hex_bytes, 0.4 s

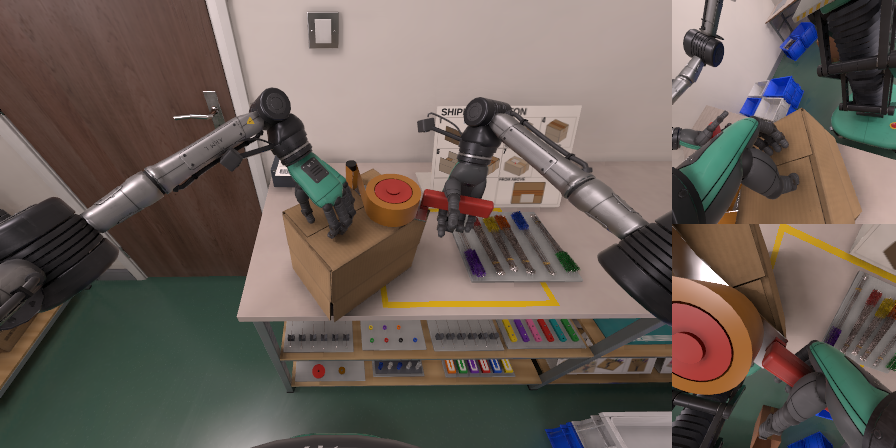R 218 408 373, -28 47 -84, 15 88 44, 46, tips 15 -13 123, 22 54 125, 5 43 109, -11 42 109, -23 47 107. L -28 393 374, 3 100 6, -78 -1 62, 41, tips 15 -19 124, 20 -75 125, 4 -76 125, -13 -77 121, -28 -79 109. Base. Head 0 45. Camera 1431, 0 72 69, 100 0 0

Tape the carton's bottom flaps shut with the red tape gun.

80281084080080080096B8008008007F97C27DC8027E97F38057DD7D68078087F18008008008008008008F4800800800800800800800800800800800800800800800800800800800800
